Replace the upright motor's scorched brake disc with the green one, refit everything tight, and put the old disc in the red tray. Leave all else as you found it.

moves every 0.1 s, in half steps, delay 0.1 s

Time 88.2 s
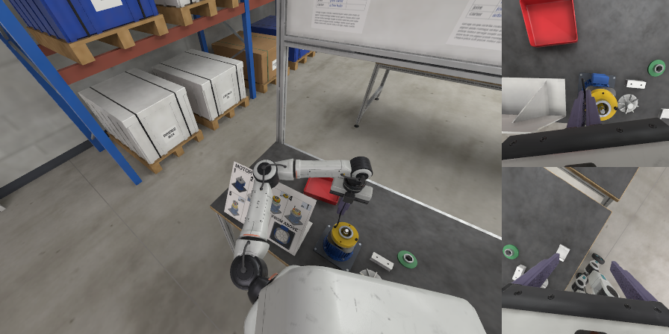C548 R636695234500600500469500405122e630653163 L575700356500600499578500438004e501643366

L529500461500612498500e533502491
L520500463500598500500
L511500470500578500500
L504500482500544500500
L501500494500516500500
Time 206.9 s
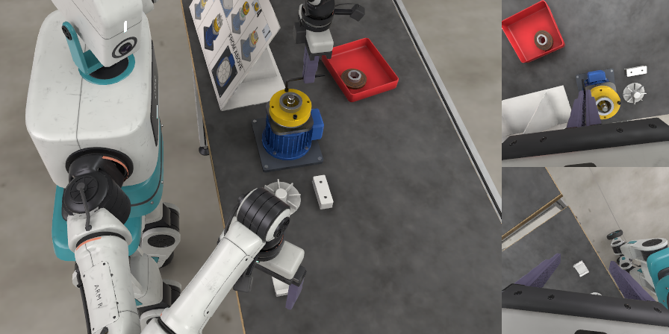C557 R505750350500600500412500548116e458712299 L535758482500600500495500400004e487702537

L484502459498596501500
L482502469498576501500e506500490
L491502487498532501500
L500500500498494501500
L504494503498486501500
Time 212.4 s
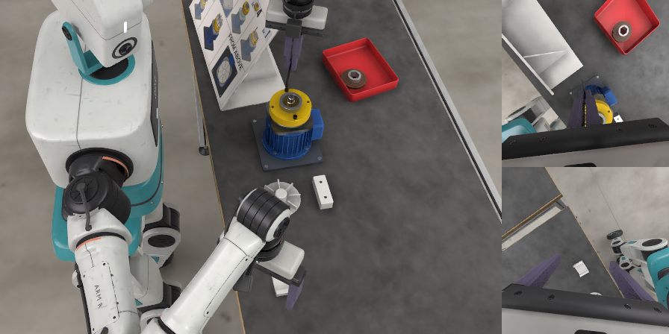C557 R505750350500600500412500548116e458712299 L528759494499600500592501460004e478700548

L531502469499606498500e531502469
L523502461499606498500e528504470
L515502459499604498500e528504468
L507502461500592500500e522504473
L499502467500570500500
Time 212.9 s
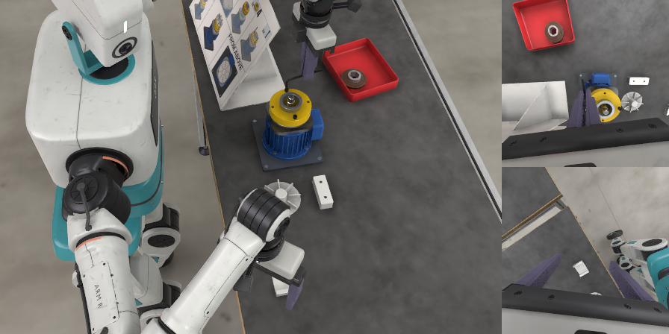C557 R506750350500600500412500548116e458712299 L535759485500600500518500402004e485700539

L497502486498530501500
L496502502498494501500
L496494506500486500500
L496488502
L496482500501498502500
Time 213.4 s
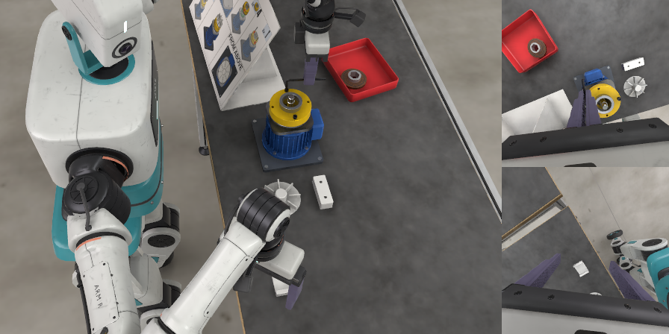C557 R505750350500600500412500548116e458712299 L535758483500600499502499400004e485700539

L497480499501496502500
L499482507500478500500
L497484517500454500500
L490486530500424500500
L482486536500400500500e473484527
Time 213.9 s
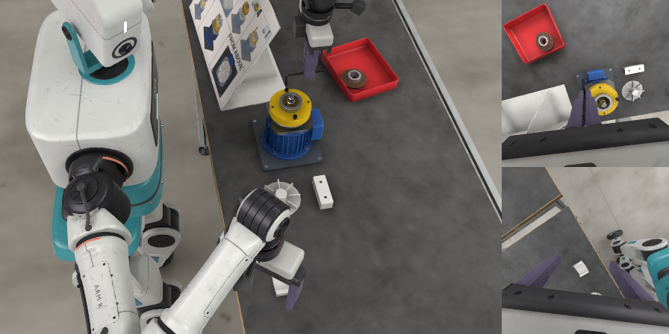C557 R505750350500600500412500548116e458712299 L534753486500600500528500404004e483698541

L475488526500392500500e472482525
L470490511501390502500e478484518
L466492495501390502500e483484511
L463492481501390502500e486482507
L461494468500390500500e492478497
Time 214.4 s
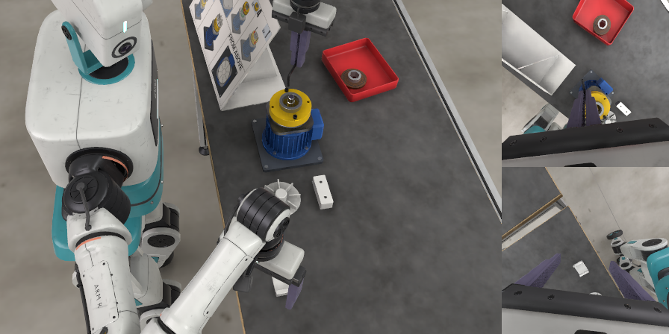C557 R505750350500600500412500548116e458712299 L527751489500600500597500475004e478693545

L462496456500388500500e499476489
L465498444501388502500e507472478
L468500433501388502500e514468466
L475502428500390500500e515466459
L479504428500390500500e517466453
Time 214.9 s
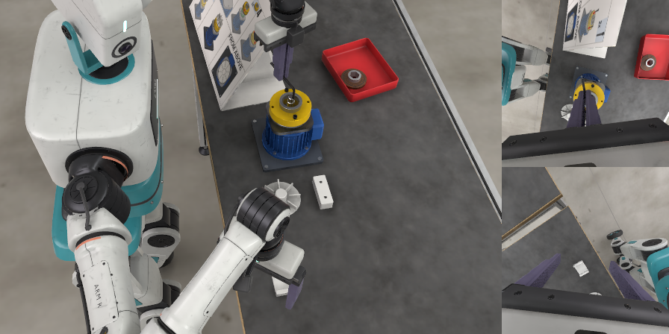C557 R505750350500600500412500548116e458712299 L517750474499600501569500572004e480685538

L486506433500388500500e516468452
L495508437499388498500e513468451
L503510440499388498500e513470446
L511510443500388500500e512472444
L522512451500390500500e510476445
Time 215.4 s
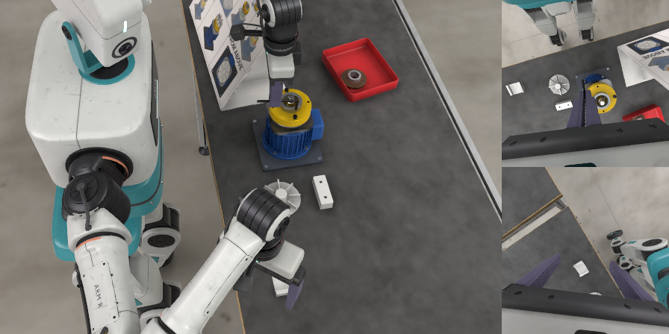C557 R505750350500600500412500548116e458712299 L515752457499600500471499596004e484676522

L529512460500392500500
L529512474499404498500
L525512483499424498500
L515508490500458500500
L505502497500486500500
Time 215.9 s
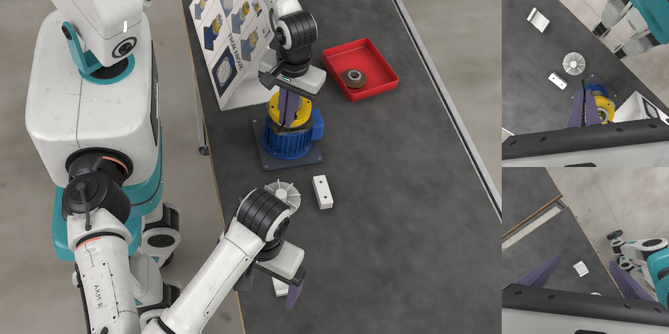C557 R505750350500600500412500548116e458711299 L522756448499600500408499540004e486673512

hold
hold
L497502504501512497500
L492502506501526497500
L488500511500534500500
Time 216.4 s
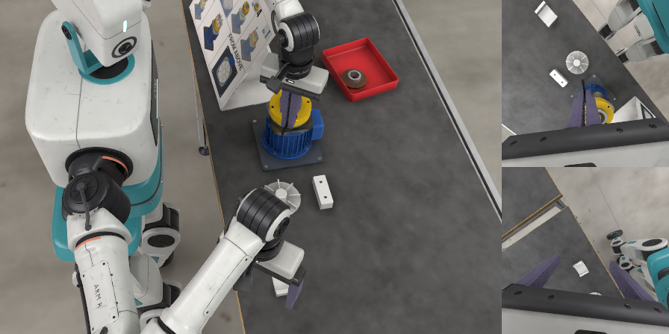C557 R505750350500600500412500548116e458711299 L522756449500600500410500543004e486673513

L488502513500534500500
L492504506500522500500
L498504501
L500508500
L500510500
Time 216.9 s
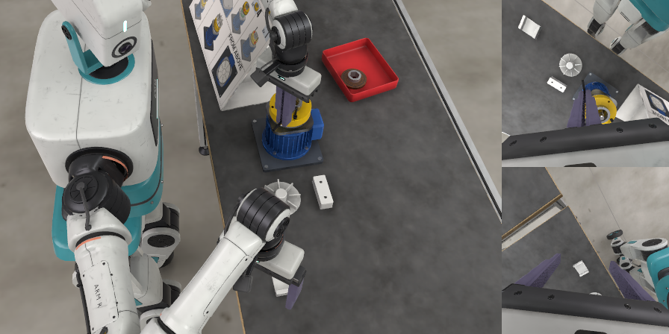C557 R505750350500600500412500548116e458711299 L520757450500600500420500560004e486675516

L500508500
L500504500
hold
hold
L491502509500522500500
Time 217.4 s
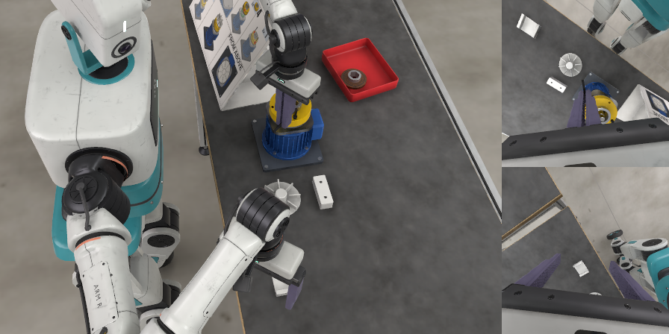C557 R505750350500600500412500548116e458711299 L520758450501600500420500560004e486675516

L482500518500550500500
L478498531501580502500
L479498542501602502500
L486500547501612502500e490526550
L496500549503614501500e490526546
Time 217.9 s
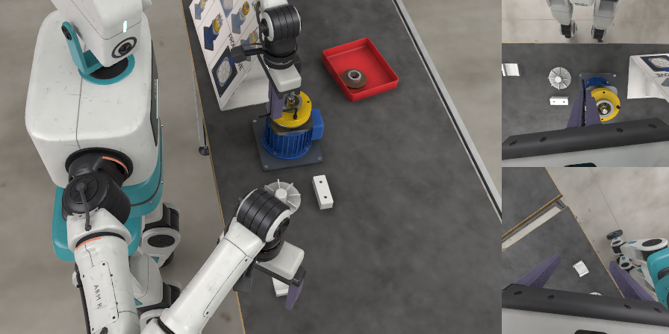C557 R505750350500600500412500548116e458712299 L515758458501600499476501597004e485679525

L507500548503614501500e494532541
L517500547503614501500e496532536
L528500542502614499500e497530526
L535500534502614499500e502528517
L542500526502614499500e509526504
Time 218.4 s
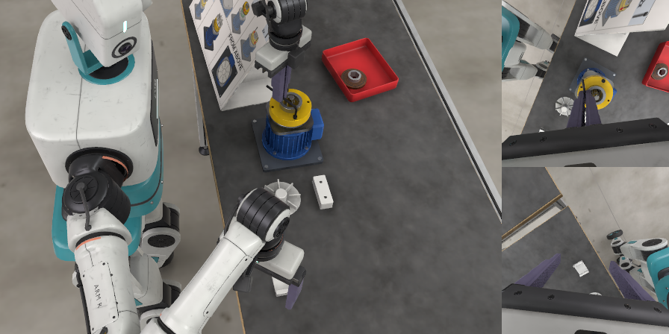C557 R505750350500600500412500548116e458712299 L520758471500600500582500557004e483689537

L547500517502616499500e513522495
L547500505501616497500e518520486
L549500495499614498500e521520480
L546502484499614498500e524516472
L543502474499616498500
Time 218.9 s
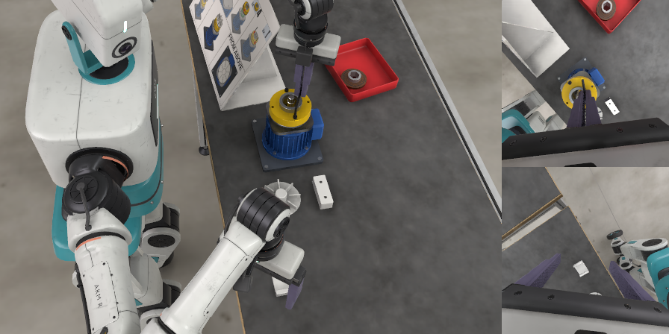C557 R505750350500600500412500548116e458711299 L533758472499600500588501453004e488695532

L536500464499616498500
L526500458499616498500
L517502453499616498500
L506502450499616498500
L494502449500614500500e514504466
